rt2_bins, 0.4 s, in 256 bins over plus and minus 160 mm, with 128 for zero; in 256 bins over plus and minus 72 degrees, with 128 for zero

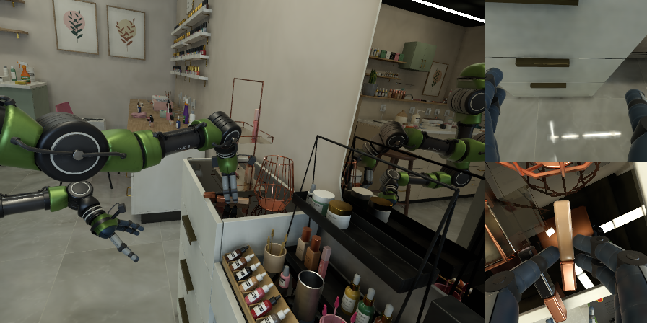R 777 115 877, 18 -6 -98, -32 -95 0, 14, tips 0 -16 146, 12 15 147, -12 16 146. L 502 226 674, 76 -5 -65, -8 -100 -2, 126, tips 0 75 145, 12 -74 147, -12 -74 147. Camera 503 -580 1231, 38 88 -30, 93 -36 11

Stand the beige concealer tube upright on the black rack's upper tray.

0 128 128 132 128 128 128 255 128 133 125 128 125 126 128 126 127 128 128 128 128 128 128 0 128 128 128 128 128 128 128 128 128
